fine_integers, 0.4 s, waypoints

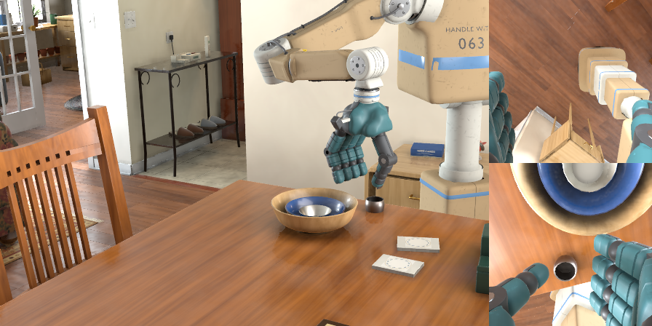R 322 -440 101, -1 -2 -100, -88 -47 2, 56, tips 0 -42 180, 43 40 184, 14 40 184, -14 40 184, -43 40 184. L 283 336 434, 0 1 -100, 0 -100 -1, 156, tips 0 97 180, 43 -93 183, 14 -93 183, -14 -93 183, -43 -93 183. Camera 1868 -1067 641, -93 20 -29, 22 97 -4
32208,-44002,10064,26807,-16006,37,5607,0,-4236,18014,4273,3951,18357,1424,3951,18357,-1425,3951,18357,-4273,3951,18357,28263,33638,43408,-31343,23,9,15640,0,9659,18024,4273,-9338,18343,1425,-9338,18343,-1424,-9338,18343,-4273,-9338,18343

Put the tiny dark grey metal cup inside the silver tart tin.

31486,-40419,8636,26236,-17051,-141,5678,0,-4306,18001,4273,3970,18350,1424,3970,18350,-1424,3970,18350,-4273,3970,18350,28302,33743,43388,-31351,19,10,15640,0,9659,18024,4273,-9338,18343,1424,-9338,18343,-1425,-9338,18343,-4273,-9338,18343
